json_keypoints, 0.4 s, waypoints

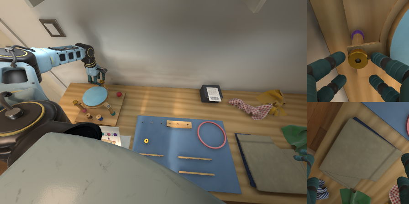R 378 -439 282, 0 0 -100, 50 87 0, 112, tips 19 -66 131, 19 66 131, -19 66 131, -19 -66 131. L 410 608 141, -2 7 -100, -98 -21 0, 32, tips 18 24 131, 19 -24 131, -19 -24 131, -19 24 131. Base. Head 29 57. Camera 114 34 715, 47 26 -84, 48 -88 0
{"right": {"points": [377.3, -439.6, 402.3, 345.1, -496.4, 282.0, 410.5, -382.1, 282.6], "thumb": [18.6, -65.9, 131.1], "index": [18.6, 65.7, 131.2], "middle": [-18.6, 65.7, 131.2], "ring": [-18.6, -65.7, 131.2]}, "left": {"points": [412.2, 599.7, 260.6, 384.4, 602.3, 141.0, 435.6, 613.5, 140.8], "thumb": [18.3, 24.4, 130.7], "index": [18.6, -24.3, 131.2], "middle": [-18.6, -24.3, 131.3], "ring": [-18.6, 24.2, 131.3]}, "base": [0.0, 0.0, 0.000], "head": [0.500, 1.001]}

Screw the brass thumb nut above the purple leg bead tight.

{"right": {"points": [377.4, -439.6, 402.5, 345.1, -496.4, 282.2, 410.5, -382.1, 282.8]}, "left": {"points": [408.8, 598.4, 262.0, 381.8, 589.5, 142.5, 424.5, 620.5, 142.2], "thumb": [18.4, 25.1, 130.7], "index": [18.6, -24.2, 131.2], "middle": [-18.6, -24.1, 131.1], "ring": [-18.6, 23.7, 131.2]}, "head": [0.499, 0.998]}
